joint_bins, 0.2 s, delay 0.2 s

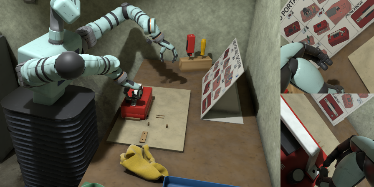R joints 123 54 -100 127 -140 74 -105, 474 -41 106, 0 -1 -100, 96 27 0, 0, tips 15 28 91, 16 45 92, 6 38 54. L joints 110 87 -86 116 96 -84 96, 556 283 176, 0 -1 -100, -98 -22 0, 41, tips 13 -12 105, 20 -66 105, 6 -66 105. Torso joints 154. Base. Camera 834 -1054 769, -27 82 -50, 95 30 -1

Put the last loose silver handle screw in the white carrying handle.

127 128 129 128 128 127 128 0 128 128 128 128 128 128 128 128 128 128 128 128 128 128 128 128 130 128 128 128 128 128 128 128 128 128 128 128 128 128
